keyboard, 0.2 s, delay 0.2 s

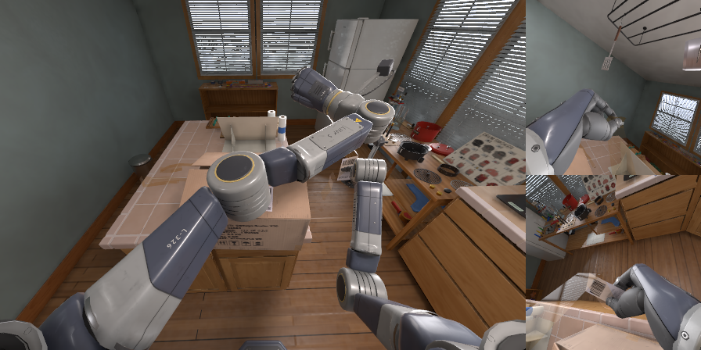R 328 451 535, -28 50 82, 87 49 -1, 0, tips 15 40 123, 21 49 124, 5 49 125, -12 48 122, -27 49 110. L 110 132 554, -13 22 97, 84 55 -1, 0, tips 21 -46 122, 16 -54 124, 7 -45 62, -10 -44 56, -22 -42 51. Base. Head 0 41. Camera 1673, 0 66 75, 100 0 0

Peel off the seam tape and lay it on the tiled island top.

R> a15 r14 w8 ring 0 -1 -1 L> a29 r4 w8
